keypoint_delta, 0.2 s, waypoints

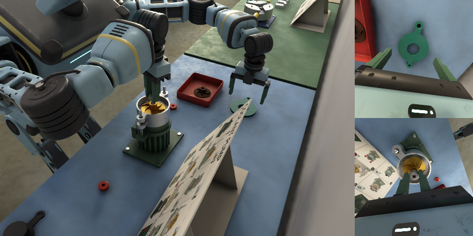R -57 505 699, 0 100 0, -62 0 78, 24. L 278 641 898, -1 100 0, 89 1 -46, 110. Base. Camera 707, 2 65 76, 100 -3 0

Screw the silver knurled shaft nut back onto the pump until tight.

R500508500485501519515501481 L500500499501500502499500499 B500500500
